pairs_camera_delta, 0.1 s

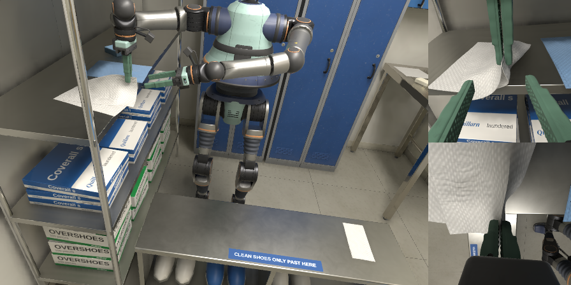R -300 -226 1017, -10 81 57, 18 -55 81, 2. L -223 -214 1013, -99 13 9, 0 -58 82, 64. Camera 1541, 9 -81 -58

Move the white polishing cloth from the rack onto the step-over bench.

R: position x=+5 y=-4 z=-4 rotation rx=+0.1 ry=+0.0 rz=-0.1 grip=+3 | L: position x=+0 y=+0 z=+0
